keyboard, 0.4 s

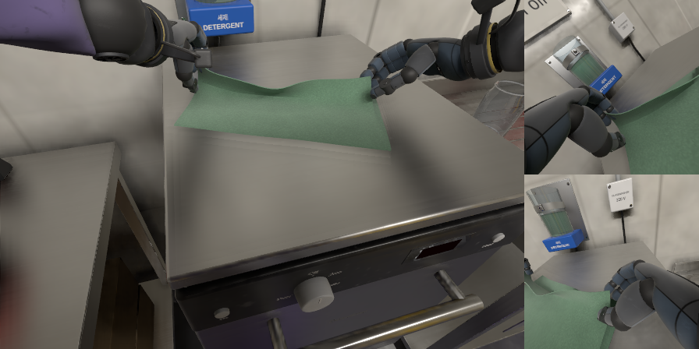R 175 199 406, -76 65 -2, 3 7 100, 25, tips 17 20 106, 26 60 107, 7 60 107. L -107 196 432, 4 92 39, -10 39 -92, 24, tips 17 -20 105, 26 -60 106, 7 -60 106. Head -15 44. Camera 1352, 0 70 72, 100 0 0

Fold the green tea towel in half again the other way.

R> a3 r1 w23 z4 thumb 0 1 0 index 0 -3 0 L> d15 f1 w18 i6 z6 thumb 0 -3 0 index 0 3 1 middle 0 2 1
